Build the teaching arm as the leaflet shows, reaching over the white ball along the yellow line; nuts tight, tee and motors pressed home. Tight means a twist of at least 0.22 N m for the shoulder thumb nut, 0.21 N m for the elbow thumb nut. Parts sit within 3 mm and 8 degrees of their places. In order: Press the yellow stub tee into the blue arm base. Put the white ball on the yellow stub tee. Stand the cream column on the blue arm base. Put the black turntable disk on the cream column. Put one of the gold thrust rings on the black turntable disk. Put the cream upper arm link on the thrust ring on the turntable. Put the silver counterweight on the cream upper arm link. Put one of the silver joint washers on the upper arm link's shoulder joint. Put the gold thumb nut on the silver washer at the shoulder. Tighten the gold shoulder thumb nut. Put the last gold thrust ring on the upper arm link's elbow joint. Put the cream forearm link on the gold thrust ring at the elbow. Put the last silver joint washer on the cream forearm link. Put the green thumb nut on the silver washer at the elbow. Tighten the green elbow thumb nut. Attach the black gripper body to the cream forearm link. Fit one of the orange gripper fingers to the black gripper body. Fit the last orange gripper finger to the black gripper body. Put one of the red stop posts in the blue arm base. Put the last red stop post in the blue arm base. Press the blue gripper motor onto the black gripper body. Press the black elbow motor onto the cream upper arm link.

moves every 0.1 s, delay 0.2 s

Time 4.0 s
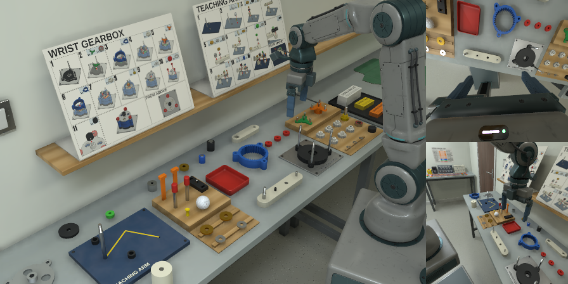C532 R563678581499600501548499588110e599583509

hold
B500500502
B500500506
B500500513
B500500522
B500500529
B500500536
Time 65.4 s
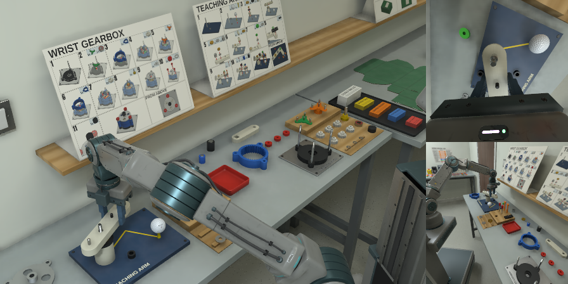C532 R427723503501600500594499465043e480643436

hold
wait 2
R500500501500500500514
hold
R500499500
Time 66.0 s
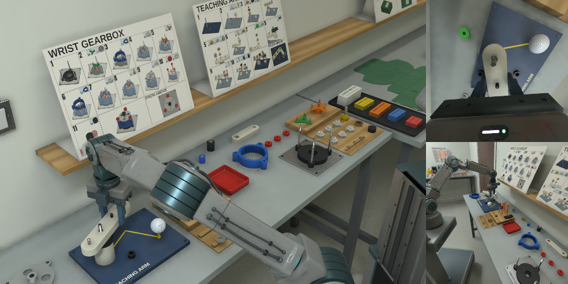C532 R427723503501600500594499465056e480644436

R500490499501499500500
R501478501501498501500
R505463505503493503500
R511455511505486506500
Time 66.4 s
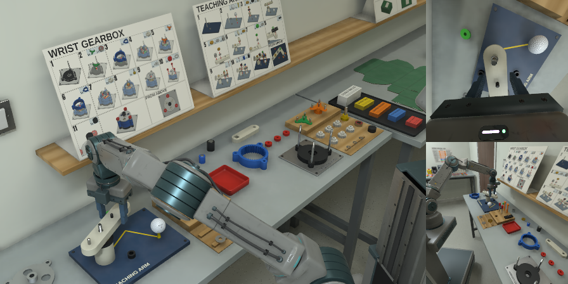C532 R427719503501600501594500466057e481642436

R517461518507479509500
R523475525509475511500
R526490530510472512500
R528496531510471512500
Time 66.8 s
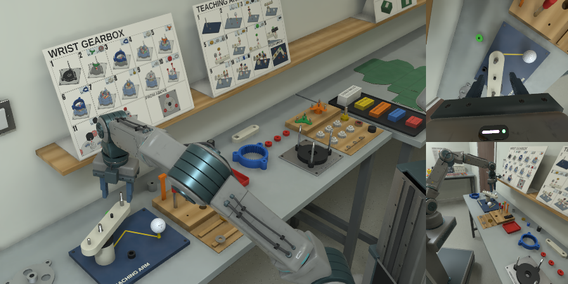C532 R432705508490599508599511487057e489633435

R528500532510472512500
R528502531511472512500e532482522
R528504529511471512500
R528505528511471512500
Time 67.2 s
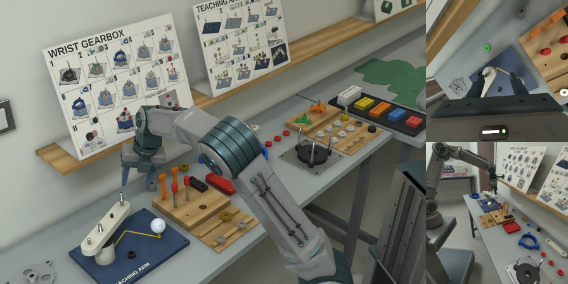C532 R443704521469594514592526528057e503622441

R528507529510471512500
R528508528510471512500
R528507527510471512500
R528505526511471513500
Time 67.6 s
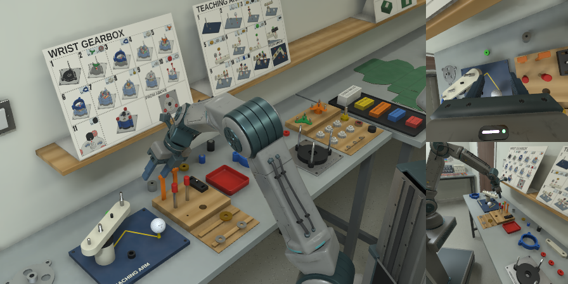C532 R455707532449585510568533565057e515618452

R529502526511471513500
R530500527511471512500
R530499528510471512500
R529500527510471512500
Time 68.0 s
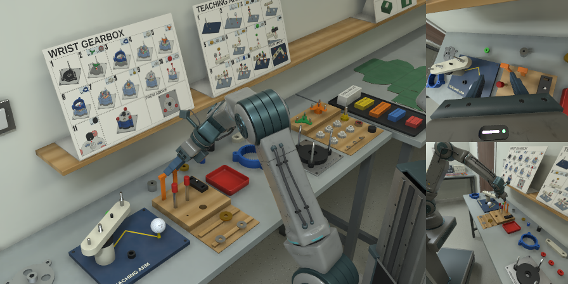C532 R466708543433574499531530590057e521620467

R526505524510471513500
R522511522510472513500e506533545
R512528520510473512500
R500545517509475511500
